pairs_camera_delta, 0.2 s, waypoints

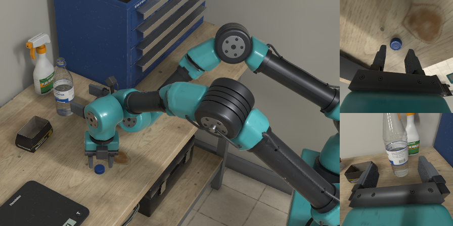R -278 -47 1687, -89 -34 30, 45 -57 69, 94. L -204 142 1543, -12 74 67, 98 0 18, 46. Camera 1172, 6 -76 -65

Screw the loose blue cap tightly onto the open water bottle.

R: position x=-26 y=-11 z=+12 rotation rx=+0.1 ry=-0.1 rz=-0.1 | L: position x=-7 y=+15 z=+19 rotation rx=-1.4 ry=+2.1 rz=-2.5 grip=-3
